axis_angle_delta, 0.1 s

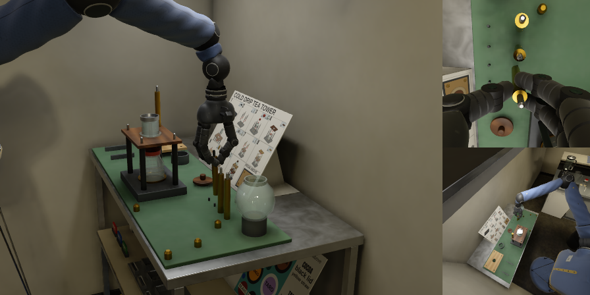R 814 -263 166, 0 0 -100, -99 -16 0, 2, tips 0 -14 176, 15 7 176, -15 15 178. Base. Camera 482 -1605 643, 24 92 -31, 97 -25 1

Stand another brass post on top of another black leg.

position: -0.1 0.0 3.8; rotation: -0.03 0.99 -0.10 0.1; gripper: 0.0; thumb: 0.0 1.1 -0.4; index: 0.0 -0.4 -0.2; middle: 0.0 -1.4 -0.5
base: 0.0 0.0 0.0
